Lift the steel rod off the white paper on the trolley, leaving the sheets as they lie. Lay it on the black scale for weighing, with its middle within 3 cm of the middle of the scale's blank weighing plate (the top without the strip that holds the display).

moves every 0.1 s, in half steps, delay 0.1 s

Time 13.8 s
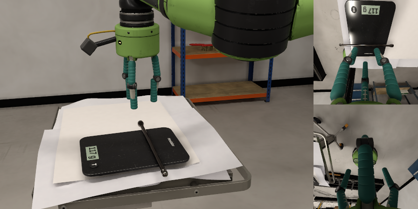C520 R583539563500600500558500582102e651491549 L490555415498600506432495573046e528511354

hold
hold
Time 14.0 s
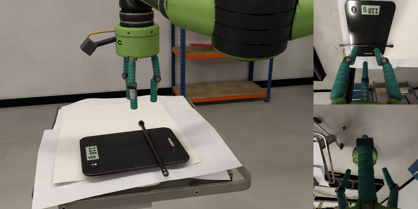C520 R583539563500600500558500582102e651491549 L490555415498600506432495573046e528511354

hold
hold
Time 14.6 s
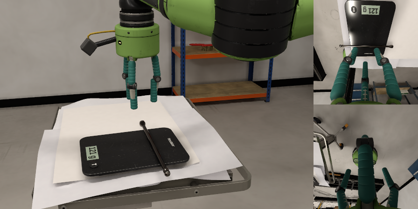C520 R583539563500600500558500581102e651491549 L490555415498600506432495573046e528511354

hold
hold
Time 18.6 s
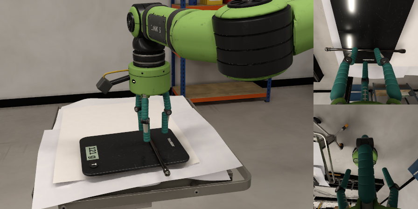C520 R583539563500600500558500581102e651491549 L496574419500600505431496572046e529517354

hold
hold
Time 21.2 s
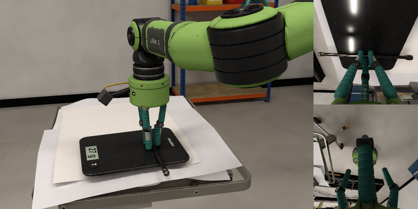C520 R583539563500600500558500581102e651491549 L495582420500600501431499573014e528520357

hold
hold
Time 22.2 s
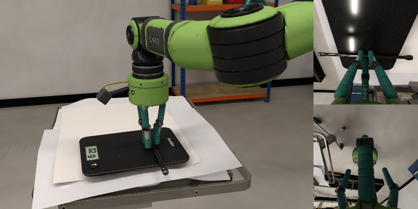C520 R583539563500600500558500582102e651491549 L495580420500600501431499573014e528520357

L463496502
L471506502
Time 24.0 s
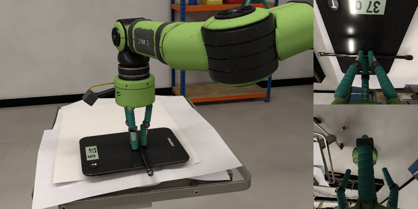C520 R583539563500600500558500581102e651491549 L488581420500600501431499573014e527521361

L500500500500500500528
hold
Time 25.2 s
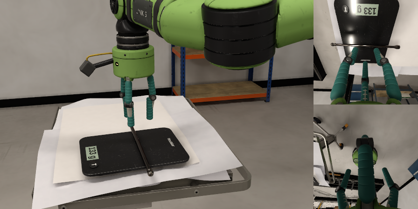C520 R583539563500600500558500581102e651491549 L488564420499600502431498573045e526514360

L500452500
hold
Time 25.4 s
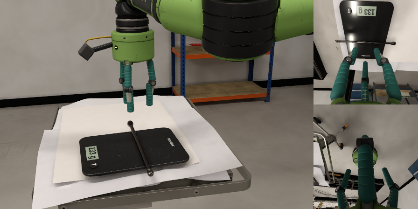C520 R583539563500600500558500581102e651491549 L488557419499600502431498573045e526512360

hold
hold
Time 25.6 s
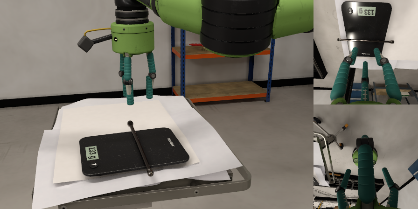C520 R583539563500600500558500581102e651491549 L488554420500600502431499573045e525511361

hold
hold
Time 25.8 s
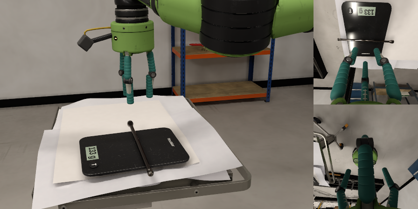C520 R583539563500600500558500581102e651491549 L488554420500600501431499573045e525511361

hold
hold
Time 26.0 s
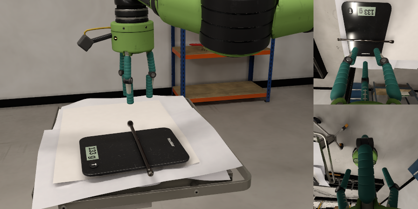C520 R583539563500600500558500582102e651491549 L488554420500600501431499573045e525511361

hold
hold
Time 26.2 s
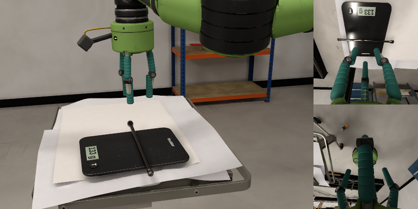C520 R583539563500600500558500582102e651491549 L488554420500600501431499573045e525511361

hold
hold
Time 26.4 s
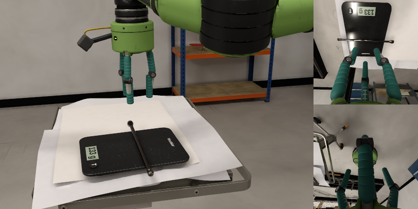C520 R583539563500600500558500582102e651491549 L488554420500600501431499573045e525511361

done
